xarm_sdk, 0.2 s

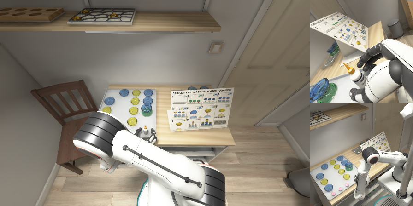R 410 217 50, 92 -17 -37, -18 -98 0, 62, tips 21 25 177, 34 108 178, 9 108 178, -14 57 94, -30 56 85. Base. Head 0 50. Camera 17 159 828, 64 0 -77, 0 -100 0
arm.set_servo_cartesian([410.1, 217.2, 50.1, 179.4, -68.6, -9.7])
arm.set_gripper_position(388)
arm.move_thumb(21.4, 24.6, 176.8)
arm.move_index(33.8, 108.0, 178.0)
arm.move_middle(9.0, 108.4, 177.7)
arm.move_ring(-13.9, 57.0, 94.1)
arm.move_little(-30.1, 55.8, 84.7)
base.move(0.0, 0.0, 0.0)
head.move(-0.1, 50.5)

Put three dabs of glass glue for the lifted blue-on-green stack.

arm.set_gripper_position(332)
arm.move_thumb(21.4, 29.6, 176.8)
arm.move_index(33.8, 103.0, 178.0)
arm.move_middle(9.0, 103.5, 177.7)
arm.move_ring(-14.0, 57.8, 93.8)
arm.move_little(-29.5, 55.8, 84.2)
base.move(0.1, 0.0, 0.0)
